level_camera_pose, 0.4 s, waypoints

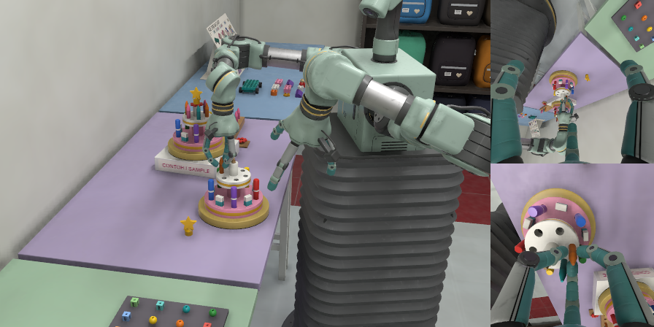R -64 675 1443, -3 100 -2, -63 0 78, 16, tips 0 -16 146, 14 8 146, -14 8 146. L 102 489 1045, -20 91 38, -55 22 -81, 142, tips 0 82 147, 71 -41 147, -71 -41 147. Base. Camera 831, 0 43 90, 100 -1 0
R484669611497600498437500578016t500500500i500500500m500500500 L526622511480591538445522419142t500500500i500500500m500500500 B500500500

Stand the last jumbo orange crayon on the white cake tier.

R484660612497600499438500579025t500495500i504502500m496502500
